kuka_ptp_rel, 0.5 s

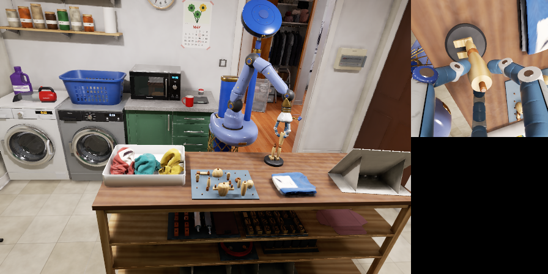R joints -38 10 4 118 -13 46 97, 389 238 205, 20 -3 -98, 67 -73 16, 26, tips 0 -22 146, 18 10 146, -19 10 146. Torso joints 593. Base. Camera 1718 -512 860, -88 17 -44, 15 99 7

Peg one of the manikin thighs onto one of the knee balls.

PTP_REL {A1 0.03, A2 0.32, A3 -0.07, A4 0.58, A5 -0.20, A6 -0.90, A7 0.18}
GRIP(32.1)
SET_thumb({thumb_x 0.0, thumb_y -10.1, thumb_z 2.9})
SET_index({index_x 10.2, index_y 6.1, index_z 4.1})
SET_middle({middle_x -10.1, middle_y 6.6, middle_z 3.5})
